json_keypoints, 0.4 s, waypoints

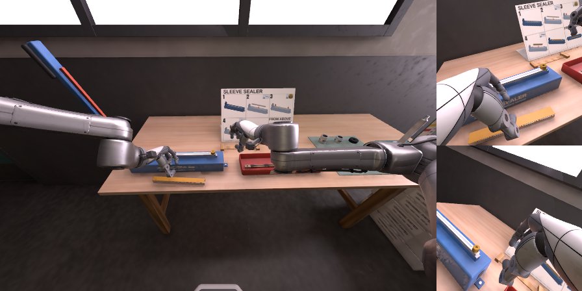R 611 -65 168, 28 31 -91, 86 33 38, 17, tips 16 27 122, 17 74 124, 7 47 80, -11 44 71. L 535 173 95, -1 -44 -90, -100 2 0, 17, tips 16 -27 122, 17 -74 123, 7 -47 80, -11 -44 71. Base. Head 0 40. Camera 140 0 548, 76 0 -65, 0 -100 0
{"right": {"points": [577.3, -102.4, 276.8, 595.3, -71.6, 160.8, 627.4, -59.3, 174.9], "thumb": [15.9, 27.2, 121.8], "index": [17.4, 74.1, 123.6], "middle": [6.6, 47.0, 79.7], "ring": [-10.6, 43.8, 70.8]}, "left": {"points": [535.4, 226.2, 202.3, 516.1, 173.7, 94.5, 553.3, 173.1, 94.6], "thumb": [15.8, -27.4, 122.4], "index": [17.4, -74.0, 123.5], "middle": [7.0, -47.3, 79.9], "ring": [-10.5, -43.7, 71.4]}, "base": [0.0, 0.0, 0.000], "head": [-0.001, 0.698]}

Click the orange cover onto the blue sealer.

{"right": {"points": [579.6, -100.6, 276.9, 597.2, -69.7, 160.7, 629.5, -57.1, 175.0], "thumb": [16.0, 26.4, 122.2], "index": [17.1, 73.8, 123.7], "middle": [6.3, 47.2, 79.9], "ring": [-10.6, 43.6, 70.2]}, "left": {"points": [536.3, 226.0, 203.2, 514.1, 173.5, 95.5, 556.9, 172.8, 95.5], "thumb": [14.8, -21.4, 128.4], "index": [16.4, -84.0, 131.5], "middle": [7.0, -47.3, 80.0], "ring": [-10.5, -43.7, 71.5]}, "base": [0.1, 0.0, 0.000], "head": [-0.012, 0.695]}
